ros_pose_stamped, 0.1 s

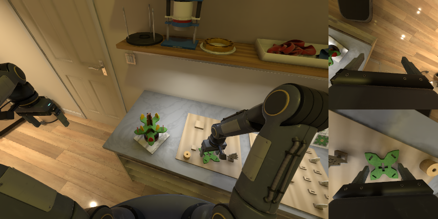R 383 -269 889, -1 -1 -100, -11 99 -1, 84. L 400 464 1163, 0 0 -100, 0 100 0, 110. Base. Camera 54 -1 1586, 70 -2 -71, -3 -100 0
right_pose: {position: {x: 0.3826, y: -0.2689, z: 0.8886}, orientation: {x: 0.054, y: -0.999, z: 0.003, w: 0.004}}
right_gripper: {position: 0.0843}
left_pose: {position: {x: 0.4000, y: 0.4636, z: 1.1632}, orientation: {x: 0.000, y: -1.000, z: 0.000, w: 0.001}}
left_gripper: {position: 0.1100}
base: {forward: 0.0000, left: 0.0000, turn_left: 0.000}

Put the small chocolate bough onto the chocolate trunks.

right_pose: {position: {x: 0.3826, y: -0.2689, z: 0.8847}, orientation: {x: 0.053, y: -0.999, z: 0.003, w: 0.003}}
right_gripper: {position: 0.0817}
base: {forward: 0.0000, left: 0.0001, turn_left: 0.000}
